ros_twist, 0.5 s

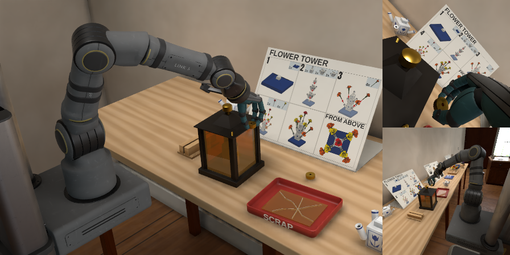R 461 -205 187, 1 0 -100, 100 -2 1, 18, tips 13 23 104, 21 54 105, 5 54 105. Base. Camera -400 -1030 793, 55 70 -45, 75 -66 -10

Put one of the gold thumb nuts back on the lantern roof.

twist: {linear: {x: -0.076, y: 0.041, z: 0.026}, angular: {x: -0.01, y: 0.01, z: -0.21}}
gripper: {position: 0.003}
thumb: {thumb_x: 0.000, thumb_y: 0.000, thumb_z: 0.000}
index: {index_x: 0.000, index_y: 0.000, index_z: 0.000}
middle: {middle_x: 0.000, middle_y: 0.000, middle_z: 0.000}
cmd_vel: {linear: {x: 0.000, y: 0.000}, angular: {z: 0.000}}
